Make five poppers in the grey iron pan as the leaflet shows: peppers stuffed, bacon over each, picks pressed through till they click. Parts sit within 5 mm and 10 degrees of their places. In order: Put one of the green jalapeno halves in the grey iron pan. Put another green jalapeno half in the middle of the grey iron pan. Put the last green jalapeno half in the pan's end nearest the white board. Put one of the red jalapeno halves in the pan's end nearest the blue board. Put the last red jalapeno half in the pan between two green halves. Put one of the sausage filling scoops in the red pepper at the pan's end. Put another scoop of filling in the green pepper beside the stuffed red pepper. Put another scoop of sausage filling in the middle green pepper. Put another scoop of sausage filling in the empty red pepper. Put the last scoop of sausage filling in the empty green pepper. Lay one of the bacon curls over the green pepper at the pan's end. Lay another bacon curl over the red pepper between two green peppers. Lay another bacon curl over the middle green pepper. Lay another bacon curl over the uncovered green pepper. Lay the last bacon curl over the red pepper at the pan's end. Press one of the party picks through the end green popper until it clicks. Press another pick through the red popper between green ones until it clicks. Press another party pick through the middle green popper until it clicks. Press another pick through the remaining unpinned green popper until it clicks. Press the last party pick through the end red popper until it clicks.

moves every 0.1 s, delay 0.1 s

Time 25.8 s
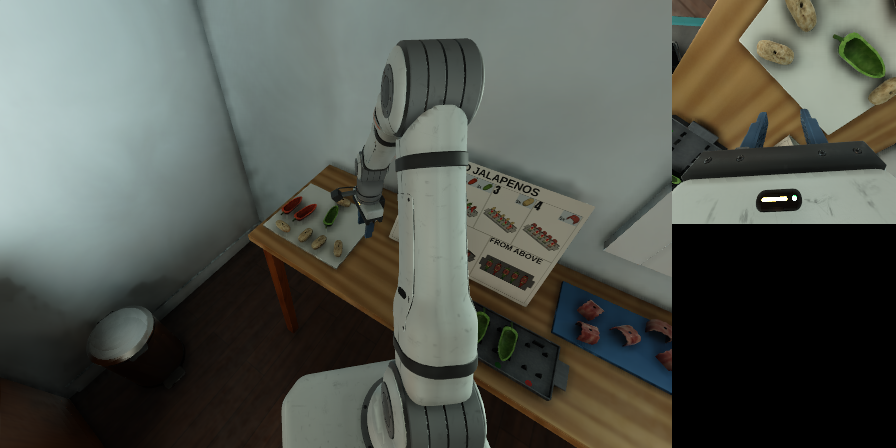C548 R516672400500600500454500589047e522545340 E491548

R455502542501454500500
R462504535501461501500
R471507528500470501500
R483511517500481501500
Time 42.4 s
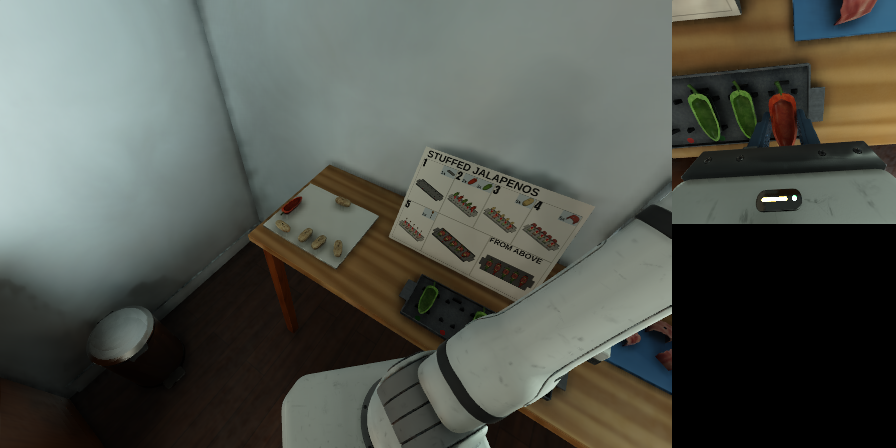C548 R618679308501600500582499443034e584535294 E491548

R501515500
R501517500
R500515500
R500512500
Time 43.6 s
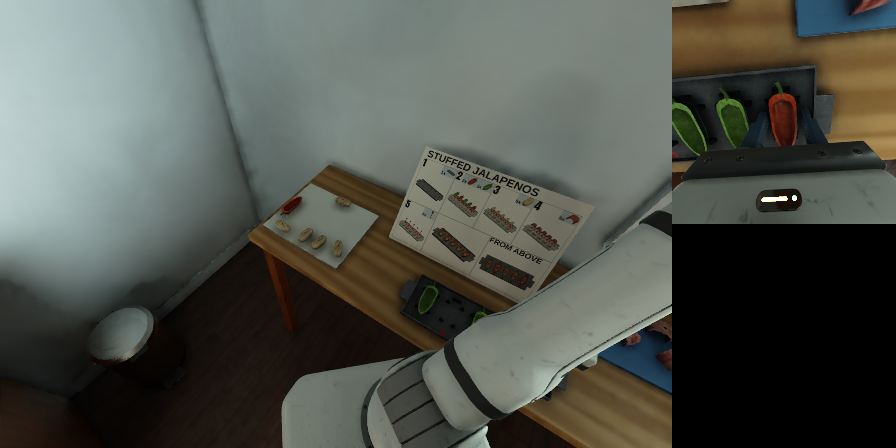C548 R618688308501600500582499443047e591541297 E491548

R500485501
R498471504500499500500
R492462508500496500500
R476467519500487500500
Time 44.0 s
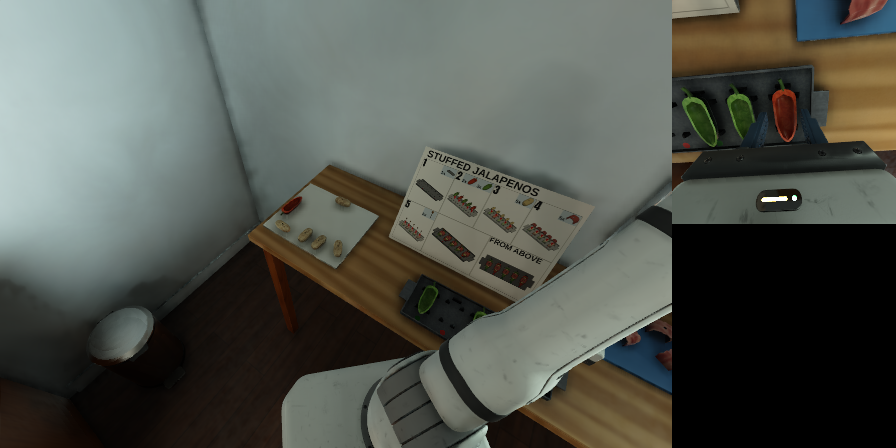C548 R617678310501600500584499445047e582534294 E491548

R461480530500478500500
R452492538500472500500
R449497541500471501500
R448499542500470501500
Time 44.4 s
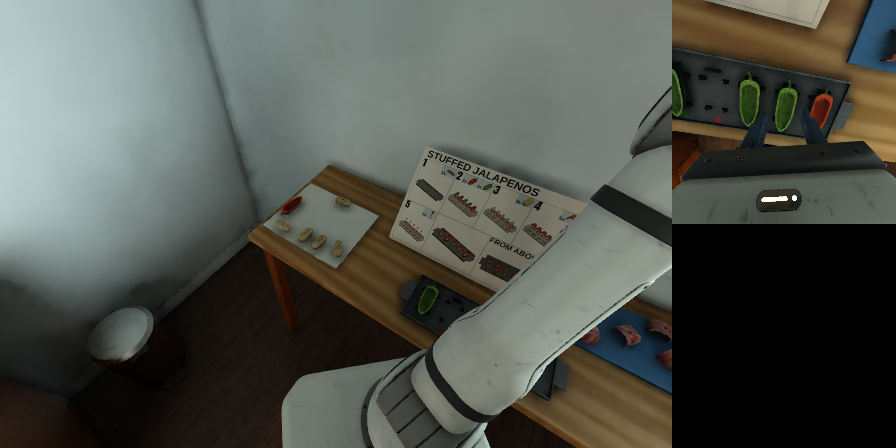C548 R597672327501600500599499483047e568529300 E491548

R449500542500470501500
R450501541501470500500
R450501541501471501500
R449500541500471501500
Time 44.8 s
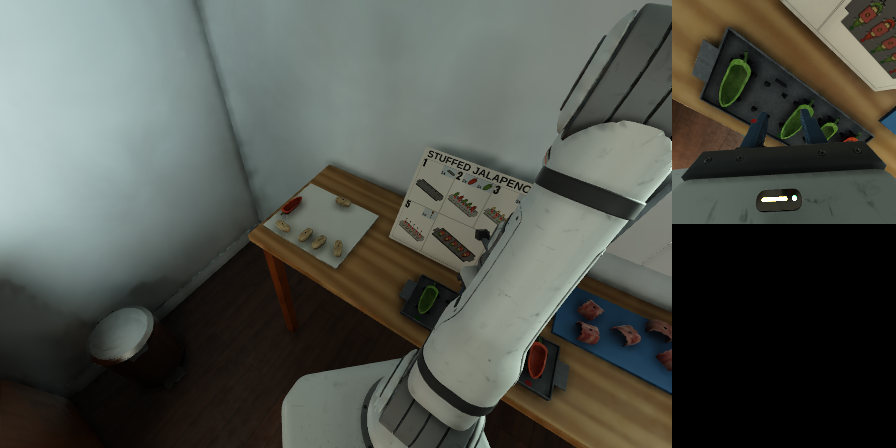C548 R578672341501600500598499520047e557528310 E491548

R449499542500470501500
R448500541501470501500
R447501540501471501500
R446501540501471501500
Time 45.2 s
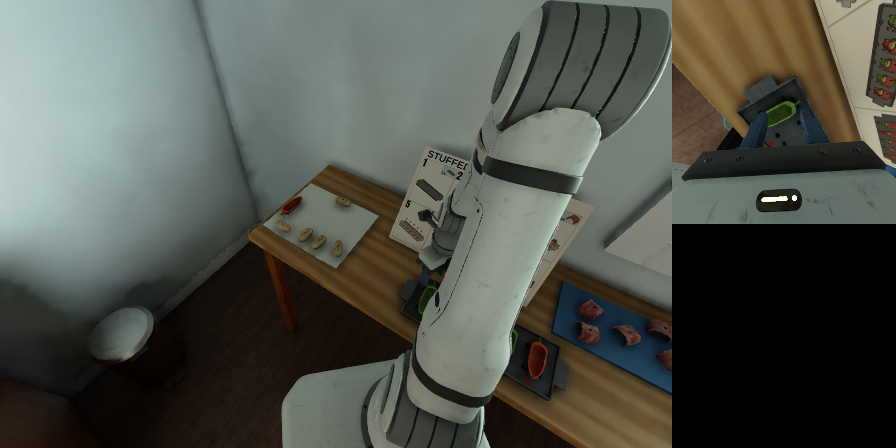C548 R554672360501600500578499563047e545530318 E491548

R446501540500470501500
R446500540500470501500
R447500542500470501500
R448500542501471501500
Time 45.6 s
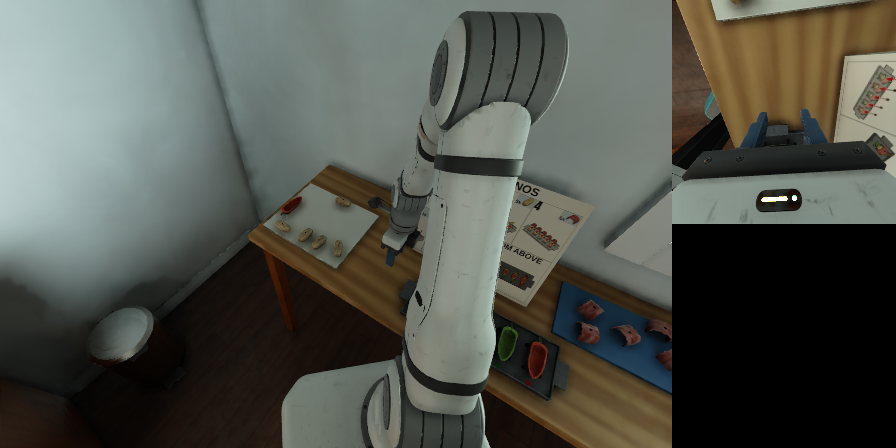C548 R532672377501600500545500589047e533534326 E491548

R449500541501471501500
R448500541501470500500
R448500542500470500500
R448501542500471501500
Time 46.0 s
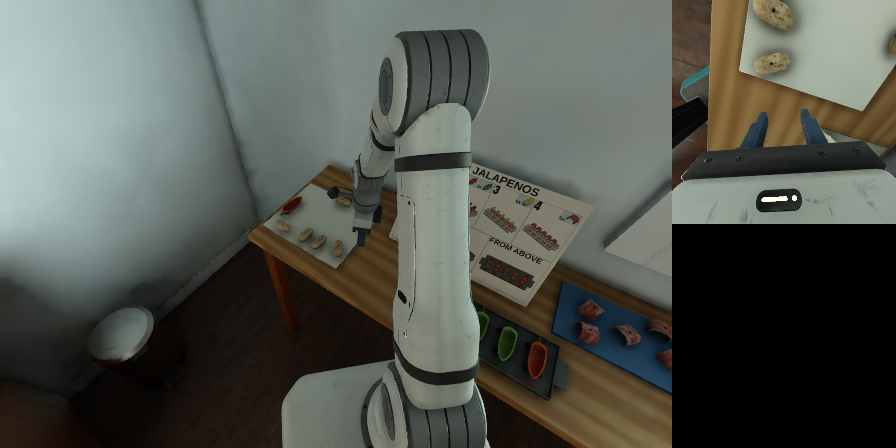C548 R511671394501600500504500600047e522540334 E491548

R449502542500471501500
R448501542501471501500
R448500542501471501500
R448500542500471500500
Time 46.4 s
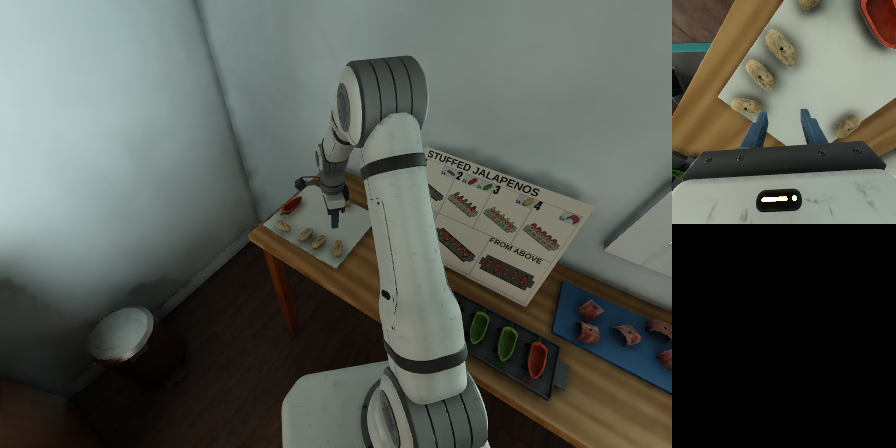C548 R492672409500600500467500595047e511550343 E491548

R448500542500471500500
R448500541501471501500
R451499539501472501500
R459503532500477501500
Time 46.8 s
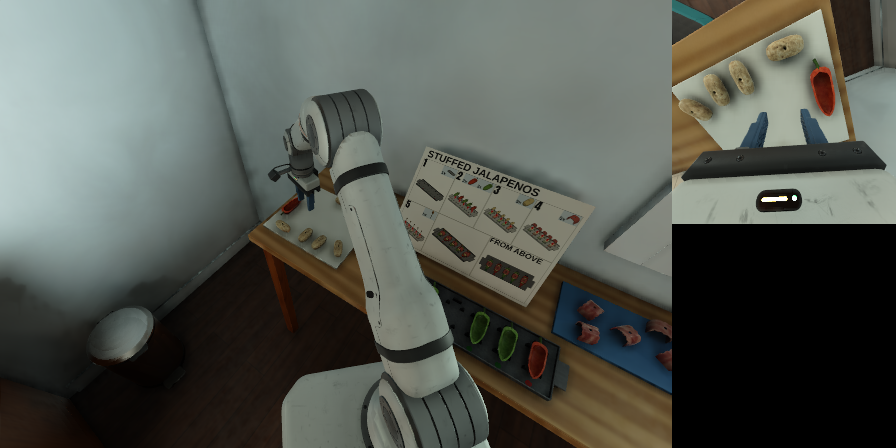C548 R470671426500600500432500573047e500565351 E491548

R469508525500482500500
R482512515501489500500
R491513507501495501500
R497510502
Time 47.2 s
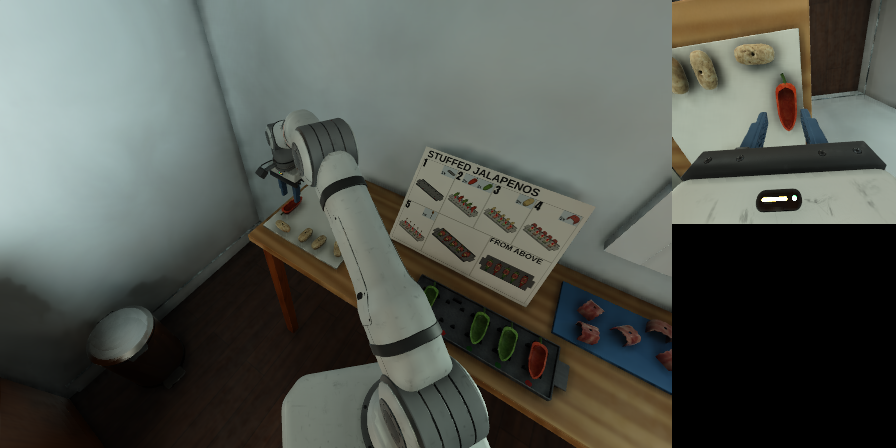C548 R461676433500600500420500559047e495577356 E491548

R500507501
R500503501
hold
hold
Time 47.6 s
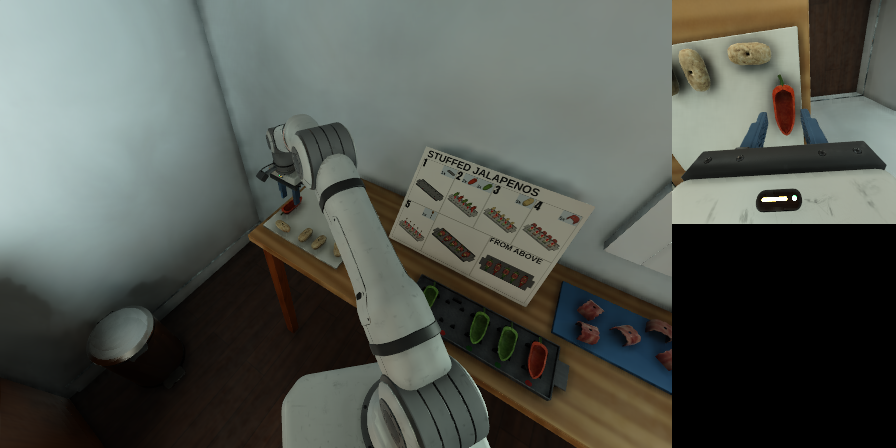C548 R461678433499600500420499560047e495578356 E491548

hold
R501504500
R501510500
R501516500
R500519501500501500500
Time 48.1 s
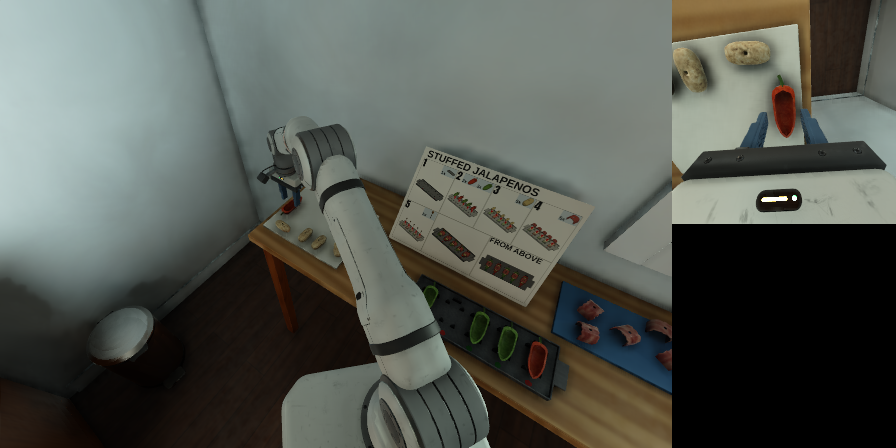C548 R461682433499600500420499560047e494580357 E491548

R500517500
R500512500
R500507500
R500504500
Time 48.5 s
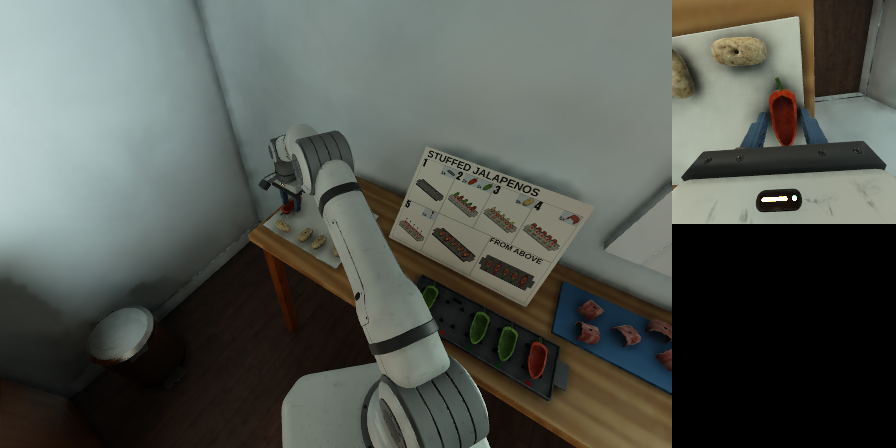C548 R461687433499600500420499560047e494584359 E491548

hold
hold
R500499500500500500483
hold
hold
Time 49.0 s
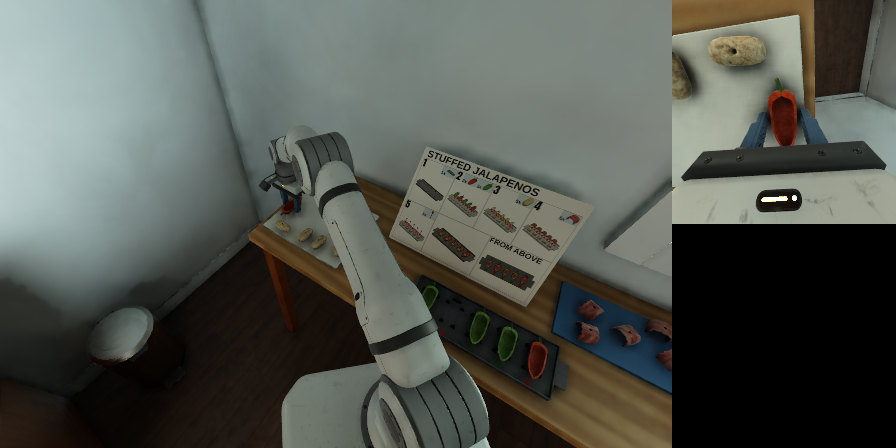C548 R461687434499600500420499560046e494584359 E491548

R500500499
hold
hold
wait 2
R500493500
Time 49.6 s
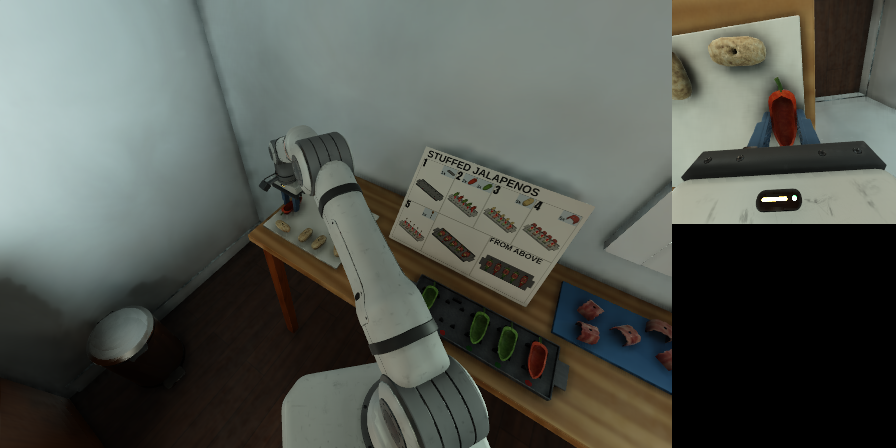C548 R461687433499600500420499560034e494584359 E491548

R500484500
R502468499500502500500
R507460494500506500500
R523464481500518500500
